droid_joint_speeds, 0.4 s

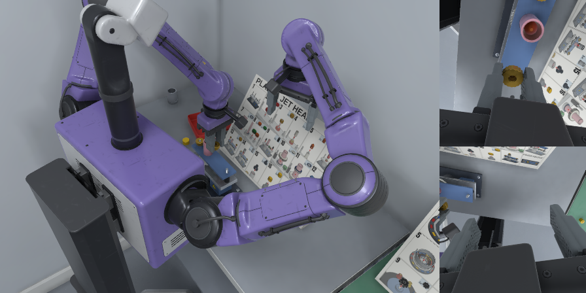R joints 140 48 76 107 -5 -130 95, 400 -181 383, 0 0 -100, 19 -98 0, 94. L joints 155 8 50 122 -14 -61 169, 334 17 198, -1 1 -100, 100 -7 -1, 27. Torso joints 824. Base. Camera -257 -594 1014, 51 51 -70, 71 -71 0

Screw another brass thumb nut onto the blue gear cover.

[0.00, 0.00, 0.00, 0.00, 0.00, 0.00, 0.00, 0.00, 0.07, -0.53, -0.10, -0.16, 0.39, 0.34, 0.03, 0.99, -0.001, 0.000, 0.000, 0.000]
